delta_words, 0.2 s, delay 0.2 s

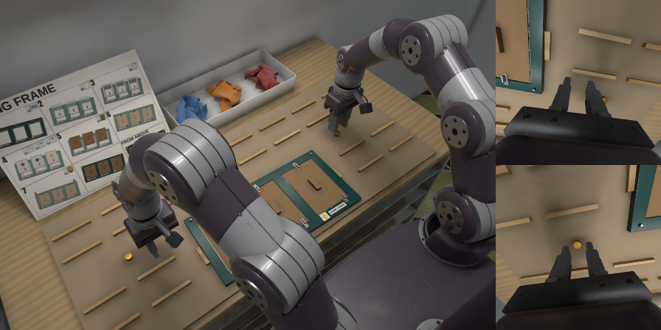R 245 793 788, 0 100 -1, -81 -1 -58, 30. L -208 786 405, 3 100 -2, -82 1 -58, 30. Base. Camera 849, -1 78 63, 100 2 0

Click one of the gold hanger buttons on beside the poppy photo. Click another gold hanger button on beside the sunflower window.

R left 1 up 1 tipaway 0 L left 80 down 6 near 4 tipaway 1 ccw 1 tipleft 1 B500500500
